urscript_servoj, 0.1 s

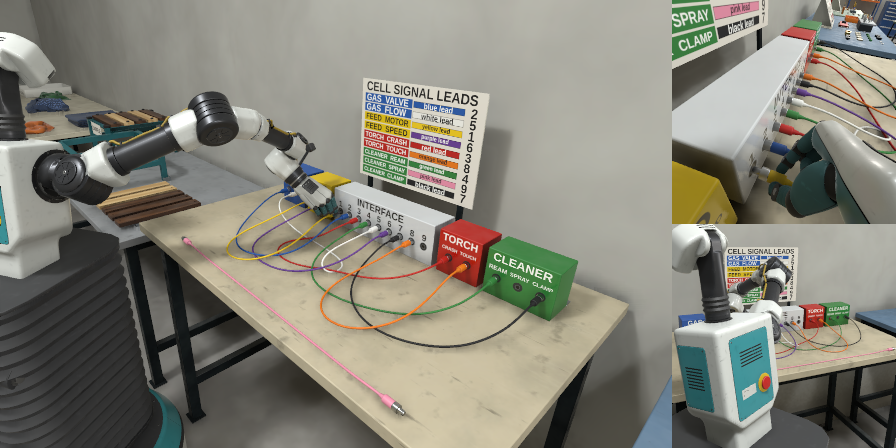R joints -28 125 75 -101 60 -36, 484 -650 55, 43 -25 -87, -50 -86 0, 3, tips 16 34 124, 16 58 125, 7 45 62, -10 43 55, -22 42 51. Torso joints 217. Base. Camera -697 -1022 587, 87 26 -42, 29 -96 1
servoj([-0.4808, 2.1778, 1.3071, -1.7649, 1.0418, -0.6365])
rq_move(247)
set_thumb([0.016, 0.034, 0.124])
set_index([0.016, 0.058, 0.125])
set_middle([0.007, 0.045, 0.062])
set_ring([-0.010, 0.043, 0.055])
set_little([-0.022, 0.042, 0.051])
set_torso([0.217])
set_base([0.000, 0.000, 0.0000])

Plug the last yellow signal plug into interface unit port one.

servoj([-0.4881, 2.1846, 1.2976, -1.7545, 1.0366, -0.6409])
rq_move(255)
set_thumb([0.017, 0.045, 0.120])
set_index([0.017, 0.047, 0.122])
set_ring([-0.010, 0.044, 0.055])
set_base([0.000, 0.000, 0.0006])
